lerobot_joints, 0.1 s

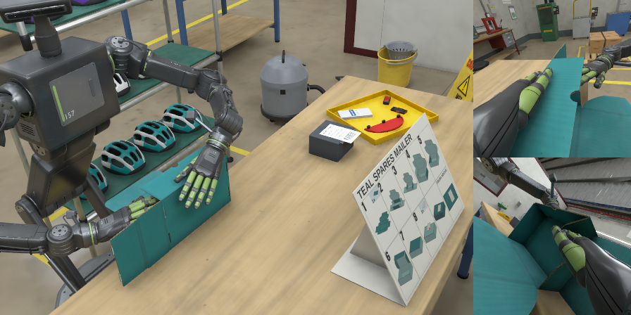R joints 9 52 -35 107 141 -22 -97, 435 -119 891, 40 62 -68, 37 57 74, 29, tips 56 104 74, 26 143 98, 3 153 102, -18 147 95, -40 123 85. L joints 63 32 -66 82 108 -57 -17, 488 5 960, -35 -40 -85, -52 84 -18, 30, tips 56 -104 74, 27 -144 97, 4 -153 102, -17 -145 97, -40 -123 85. Torso joints 441. Base. Camera 1268 -747 1768, -52 65 -55, 81 59 -7
{"right_j1.pos": 8.8, "right_j2.pos": 51.7, "right_j3.pos": -35.5, "right_j4.pos": 106.9, "right_j5.pos": 140.8, "right_j6.pos": -22.0, "right_j7.pos": -96.7, "right_grip.pos": 30, "right_thumb_x.pos": 55.5, "right_thumb_y.pos": 103.8, "right_thumb_z.pos": 74.1, "right_index_x.pos": 26.5, "right_index_y.pos": 143.1, "right_index_z.pos": 97.8, "right_middle_x.pos": 3.3, "right_middle_y.pos": 152.8, "right_middle_z.pos": 102.1, "right_ring_x.pos": -17.7, "right_ring_y.pos": 147.5, "right_ring_z.pos": 94.7, "right_little_x.pos": -40.0, "right_little_y.pos": 123.1, "right_little_z.pos": 85.0, "left_j1.pos": 63.4, "left_j2.pos": 31.6, "left_j3.pos": -66.4, "left_j4.pos": 82.4, "left_j5.pos": 108.3, "left_j6.pos": -56.9, "left_j7.pos": -16.6, "left_grip.pos": 31, "left_thumb_x.pos": 55.8, "left_thumb_y.pos": -104.1, "left_thumb_z.pos": 74.1, "left_index_x.pos": 26.7, "left_index_y.pos": -143.7, "left_index_z.pos": 96.8, "left_middle_x.pos": 4.5, "left_middle_y.pos": -153.5, "left_middle_z.pos": 102.0, "left_ring_x.pos": -17.5, "left_ring_y.pos": -144.7, "left_ring_z.pos": 97.1, "left_little_x.pos": -40.0, "left_little_y.pos": -122.9, "left_little_z.pos": 85.2, "t1.pos": 441.5, "forward.pos": 0.0, "left.pos": 0.0, "turn_left.pos": 0.0}

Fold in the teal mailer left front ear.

{"right_j1.pos": 8.8, "right_j2.pos": 49.7, "right_j3.pos": -35.2, "right_j4.pos": 108.9, "right_j5.pos": 140.0, "right_j6.pos": -19.6, "right_j7.pos": -96.4, "right_grip.pos": 30, "right_thumb_x.pos": 55.5, "right_thumb_y.pos": 103.8, "right_thumb_z.pos": 74.2, "right_index_x.pos": 26.5, "right_index_y.pos": 144.5, "right_index_z.pos": 96.1, "right_middle_x.pos": 4.3, "right_middle_y.pos": 153.2, "right_middle_z.pos": 102.7, "right_ring_x.pos": -17.8, "right_ring_y.pos": 147.6, "right_ring_z.pos": 94.7, "right_little_x.pos": -40.1, "right_little_y.pos": 122.2, "right_little_z.pos": 85.0, "left_j1.pos": 62.5, "left_j2.pos": 31.4, "left_j3.pos": -66.2, "left_j4.pos": 81.8, "left_j5.pos": 109.1, "left_j6.pos": -56.9, "left_j7.pos": -17.3, "left_grip.pos": 30, "left_thumb_x.pos": 52.6, "left_thumb_y.pos": -104.7, "left_thumb_z.pos": 74.9, "left_index_x.pos": 26.9, "left_index_y.pos": -143.4, "left_index_z.pos": 96.8, "left_middle_x.pos": 4.5, "left_middle_y.pos": -153.7, "left_middle_z.pos": 101.4, "left_ring_x.pos": -17.4, "left_ring_y.pos": -144.8, "left_ring_z.pos": 97.0, "left_little_x.pos": -39.6, "left_little_y.pos": -123.0, "left_little_z.pos": 85.1, "t1.pos": 441.2, "forward.pos": 0.0, "left.pos": 0.1, "turn_left.pos": 0.0}
